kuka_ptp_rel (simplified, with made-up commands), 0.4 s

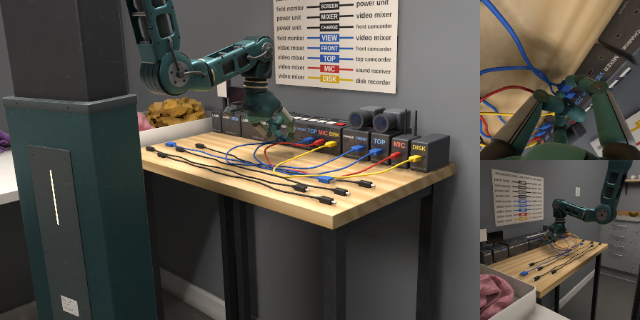R joints 14 2 102 2 -110 3, 452 -93 46, 55 -14 -83, 79 -25 56, 28, tips 0 30 106, 16 9 153, -17 10 153. Torso joints 773. Base. Camera -724 -786 355, 79 55 -26, 56 -83 -5

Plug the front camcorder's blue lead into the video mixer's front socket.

PTP_REL {A1 0.57, A2 3.48, A3 -5.37, A4 -0.19, A5 1.87, A6 -2.65}
GRIP(13.4)
